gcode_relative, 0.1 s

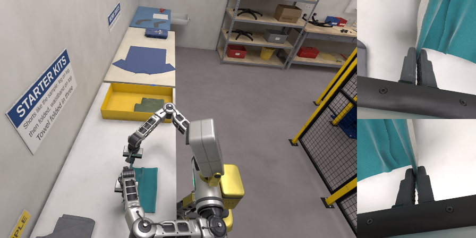R 459 -224 939, 14 -1 -99, 99 0 14, 6. L 461 -4 939, 14 0 -99, -99 0 -14, 4. Base. Camera 295 496 2010, -9 -72 -68, -99 3 11

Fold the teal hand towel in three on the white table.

T1 G91 G1 X-2.6 Y0.2 Z-1.0 A-0.1 B-0.3 C0.0 S7.3
T2 G91 G1 X-3.4 Y0.0 Z-0.9 A0.0 B-0.5 C0.0 S0.0
